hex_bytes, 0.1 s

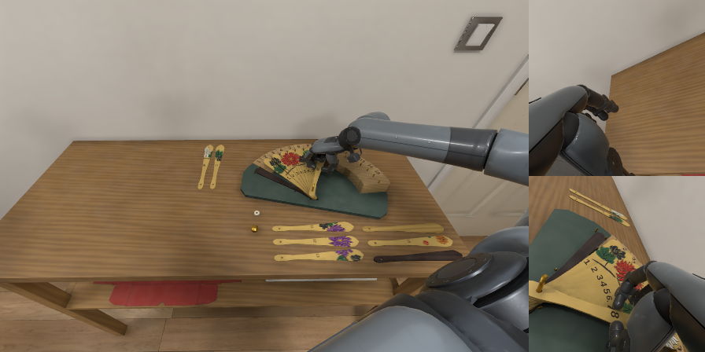R 176 527 541, 0 100 1, -82 -1 57, 5, tips 17 30 107, 25 60 109, 6 44 66, -13 41 59. L -487 273 206, 0 100 0, 42 0 -91, 96, tips 17 13 122, 29 -106 123, 6 -107 125, -18 -107 121. Base. Head -25 46. Camera 569, 0 72 70, 100 0 0

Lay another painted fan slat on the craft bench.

7F67F17DC800800800FFF800800800800800800800800800800800800800800800800800800000800800800800800800800800800800800800800800800800800
